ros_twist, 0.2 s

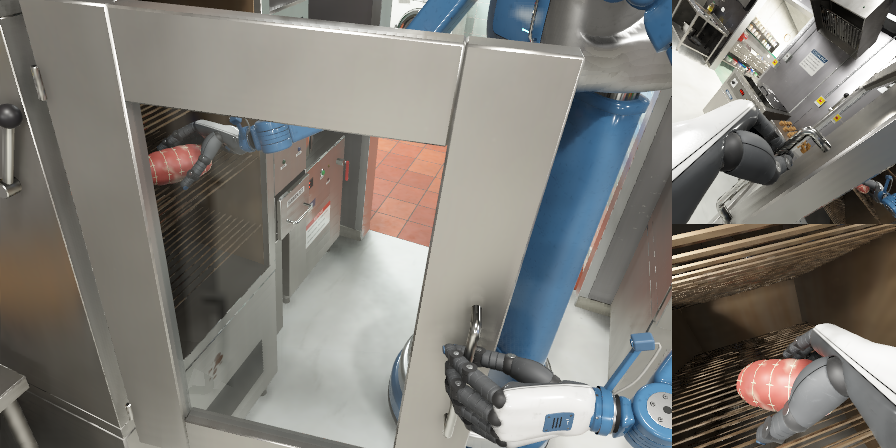R 953 -245 1104, 81 6 -59, 22 -95 21, 128, tips 21 -8 177, 30 142 178, 6 141 178, -18 142 173, -38 137 151. L 617 586 1156, 28 -95 -15, -96 -28 -1, 0, tips 21 -66 173, 27 -78 179, 6 -67 176, -18 -75 174, -40 -86 155. Camera 1023 1046 1784, -31 -76 -57, -94 35 4

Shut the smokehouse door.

right_twist: {linear: {x: -0.016, y: -0.006, z: 0.048}, angular: {x: 0.02, y: -0.13, z: 0.00}}
right_gripper: {position: 0.128}
right_thumb: {thumb_x: 0.000, thumb_y: 0.000, thumb_z: 0.000}
right_index: {index_x: 0.000, index_y: 0.000, index_z: 0.000}
right_middle: {middle_x: 0.000, middle_y: 0.000, middle_z: 0.000}
right_ring: {ring_x: 0.000, ring_y: 0.000, ring_z: 0.000}
right_little: {little_x: 0.000, little_y: 0.000, little_z: 0.000}
left_twist: {linear: {x: 0.000, y: 0.000, z: 0.000}, angular: {x: 0.00, y: 0.00, z: 0.00}}
left_gripper: {position: 0.001}
left_thumb: {thumb_x: 0.000, thumb_y: 0.000, thumb_z: 0.000}
left_index: {index_x: 0.000, index_y: 0.000, index_z: 0.000}
left_middle: {middle_x: 0.000, middle_y: 0.000, middle_z: 0.000}
left_ring: {ring_x: 0.000, ring_y: 0.000, ring_z: 0.000}
left_little: {little_x: 0.000, little_y: 0.000, little_z: 0.000}
